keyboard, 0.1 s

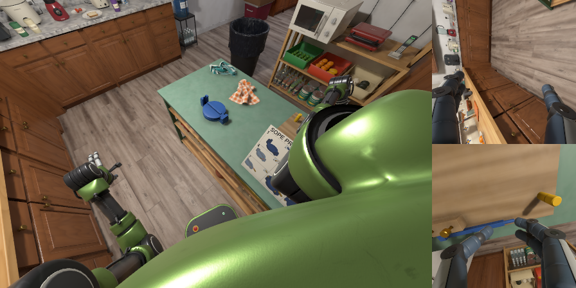R 650 683 557, 8 99 11, -55 -5 83, 36, tips 0 -27 145, 12 26 147, -12 26 147. L -545 669 256, -53 58 62, 37 82 -44, 126, tips 0 75 145, 12 -74 147, -12 -74 147. Base. Camera 818, 0 87 50, 100 0 0

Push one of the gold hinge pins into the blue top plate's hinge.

R> d18 r4 s16 q3
